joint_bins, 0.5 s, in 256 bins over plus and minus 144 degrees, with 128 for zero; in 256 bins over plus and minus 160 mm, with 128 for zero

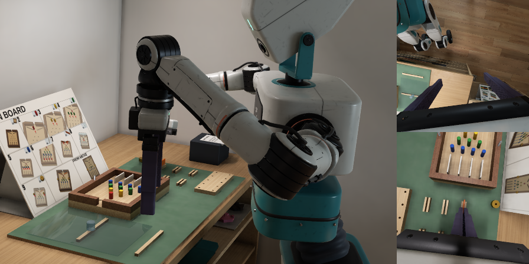R joints 75 82 -86 84 -77 74 -71, 428 -493 36, 9 24 -97, 94 -34 0, 3. L joints 121 72 -89 110 -69 115 -137, 359 361 289, 0 0 -100, 0 100 0, 128. Torso joints 330. Base. Camera 280 1494 733, 0 -96 -27, -100 -2 7

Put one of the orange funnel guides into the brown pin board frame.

132 130 132 132 126 133 139 0 128 128 128 128 128 128 128 255 128 128 128 128
